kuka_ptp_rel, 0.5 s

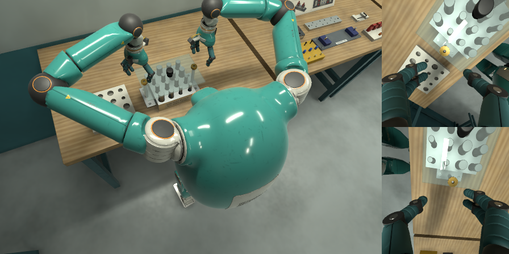R joints 93 52 -60 115 100 -99 73, 374 -92 1063, 3 1 -100, 98 20 3, 70, tips 0 -44 146, 12 43 147, -12 43 147. L joints 91 69 -61 120 -77 96 -70, 374 191 1063, 2 1 -100, -78 -62 -3, 69, tips 0 44 146, 12 -43 147, -12 -43 147. Torso joints 487. Base. Camera -211 302 1771, 37 -26 -89, -43 -90 8

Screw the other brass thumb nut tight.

R: PTP_REL {A1 3.53, A2 9.07, A3 3.27, A4 7.10, A5 9.98, A6 -1.33, A7 -14.48}
R: GRIP(70.5)
L: PTP_REL {A1 1.91, A2 11.30, A3 3.93, A4 5.03, A5 9.00, A6 1.90, A7 12.19}
L: GRIP(69.5)
